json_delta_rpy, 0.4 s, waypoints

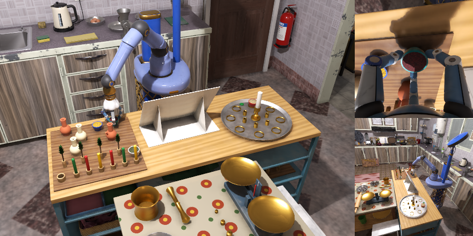R 374 -374 39, 0 0 -100, 57 82 0, 51, tips 0 -33 146, 31 18 147, -28 16 146. Base. Camera 1943 -516 1176, -76 26 -59, 32 95 0

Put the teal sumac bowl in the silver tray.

{"arm": {"position": {"x": -12.9, "y": 130.3, "z": 61.1}, "rotation": {"roll": 0.1, "pitch": -0.2, "yaw": 8.8}, "grip": 0.26, "thumb": {"thumb_x": 0.0, "thumb_y": 9.8, "thumb_z": -2.8}, "index": {"index_x": -14.6, "index_y": -8.9, "index_z": -4.8}, "middle": {"middle_x": 12.3, "middle_y": -5.9, "middle_z": -4.2}}, "base": {"forward": 0.0, "left": 0.2, "turn_left": 0.0}}
